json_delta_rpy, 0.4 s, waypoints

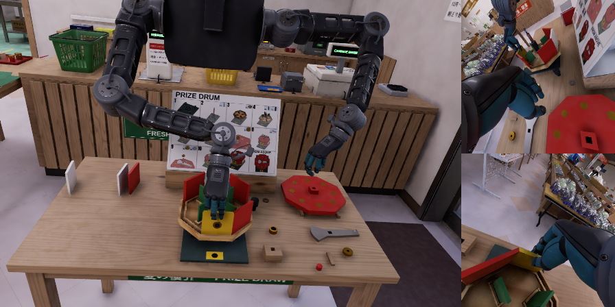R 502 50 940, 0 2 -100, 98 -18 0, 4, tips 14 35 125, 24 52 126, 6 56 125, -10 43 56. L 282 388 972, 0 0 -100, -48 88 0, 16, tips 15 -31 124, 24 -62 125, 6 -62 125, -10 -40 66. Base. Camera 1208 -11 1516, -88 9 -47, 5 99 10

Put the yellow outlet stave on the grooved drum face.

{"right": {"position": {"x": -0.2, "y": -0.1, "z": -0.6}, "grip": 0.27, "thumb": {"thumb_x": 0.7, "thumb_y": -10.2, "thumb_z": -0.4}, "index": {"index_x": 0.0, "index_y": 15.8, "index_z": 0.5}, "middle": {"middle_x": 0.0, "middle_y": 12.0, "middle_z": 0.0}, "ring": {"ring_x": 0.0, "ring_y": -1.0, "ring_z": 3.5}}, "left": {"position": {"x": -0.1, "y": -0.1, "z": 0.0}, "thumb": {"thumb_x": 0.1, "thumb_y": -0.1, "thumb_z": 0.0}, "middle": {"middle_x": 0.0, "middle_y": 0.3, "middle_z": 0.0}, "ring": {"ring_x": 0.0, "ring_y": 0.0, "ring_z": 0.1}}}
